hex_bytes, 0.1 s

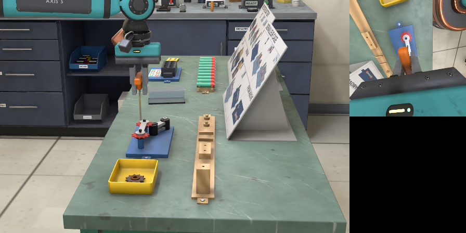R -96 390 1342, 0 100 0, -100 0 6, 16. Camera 556, 0 33 94, 100 1 0

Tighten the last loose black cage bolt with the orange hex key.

82980D8047E9804577FFB
